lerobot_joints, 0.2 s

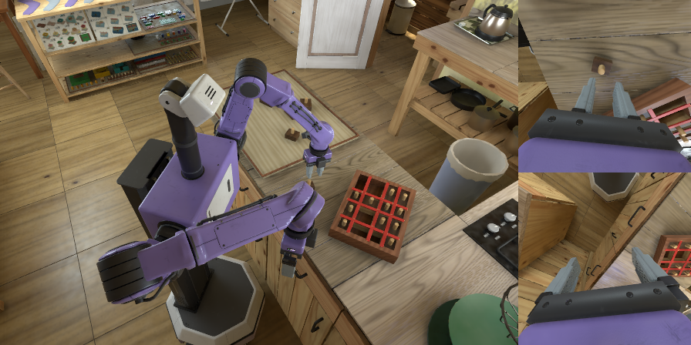R joints 170 31 41 106 4 -107 77, 391 -162 337, 0 0 -100, 0 100 0, 94. L joints 167 -7 -16 130 28 -47 -71, 381 318 112, 0 0 -100, 84 55 0, 34. Torso joints 759. Base. Camera 424 -542 1067, -20 63 -75, 96 30 0
{"right_j1.pos": 170.1, "right_j2.pos": 30.9, "right_j3.pos": 41.1, "right_j4.pos": 105.6, "right_j5.pos": 4.4, "right_j6.pos": -106.9, "right_j7.pos": 76.9, "right_grip.pos": 100, "left_j1.pos": 167.1, "left_j2.pos": -6.8, "left_j3.pos": -16.1, "left_j4.pos": 129.5, "left_j5.pos": 27.9, "left_j6.pos": -47.4, "left_j7.pos": -70.8, "left_grip.pos": 36, "t1.pos": 759.0, "forward.pos": 0.0, "left.pos": 0.0, "turn_left.pos": 0.0}

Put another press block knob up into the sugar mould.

{"right_j1.pos": 170.0, "right_j2.pos": 30.9, "right_j3.pos": 41.0, "right_j4.pos": 105.5, "right_j5.pos": 4.3, "right_j6.pos": -106.9, "right_j7.pos": 76.8, "right_grip.pos": 100, "left_j1.pos": 164.7, "left_j2.pos": -4.8, "left_j3.pos": -15.8, "left_j4.pos": 132.9, "left_j5.pos": 25.3, "left_j6.pos": -40.2, "left_j7.pos": -76.2, "left_grip.pos": 36, "t1.pos": 758.9, "forward.pos": 0.0, "left.pos": 0.0, "turn_left.pos": 0.0}
